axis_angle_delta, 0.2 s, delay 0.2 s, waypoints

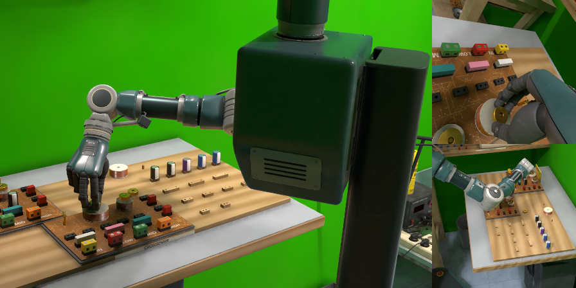R 522 -198 59, 0 -1 -100, -15 99 -1, 18, tips 14 29 124, 25 61 126, 6 62 125, -10 40 61, -21 40 55. Base. Camera -150 931 705, 31 -88 -36, -94 -35 4

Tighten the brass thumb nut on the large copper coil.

position: -0.1 0.2 0.0; rotation: 0.01 0.00 -1.00 50.0; gripper: 0.4; thumb: 0.3 2.0 -0.6; index: -0.2 -0.9 -0.3; middle: 0.0 -0.8 -0.3; ring: 0.0 0.1 -0.4; little: 0.0 0.1 -0.3
base: -0.1 0.0 0.0
